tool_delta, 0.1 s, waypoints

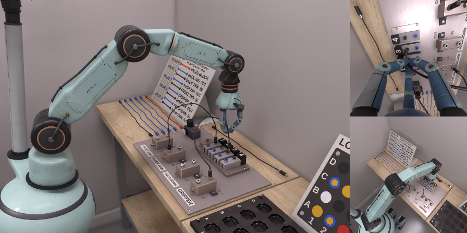R 185 606 1129, 0 100 -7, -98 1 22, 2, tips 0 -10 147, 7 4 147, -7 5 147. Camera 755, -1 44 90, 100 2 0

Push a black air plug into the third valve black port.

R501497500490502499498t500502500i499500499m500499500
